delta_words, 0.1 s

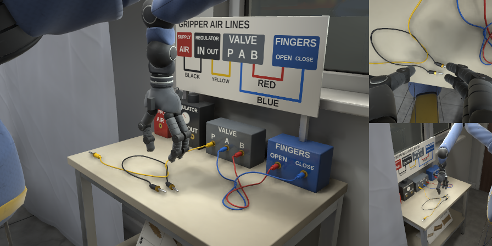R -62 343 871, -1 100 0, 77 1 -63, 72, tips 0 -48 176, 15 46 178, -15 46 178. Camera 447, 0 29 96, 100 1 0

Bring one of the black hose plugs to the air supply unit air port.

R left 7 down 2 near 12 ccw 23 open 1t500500500i500500499m500500500
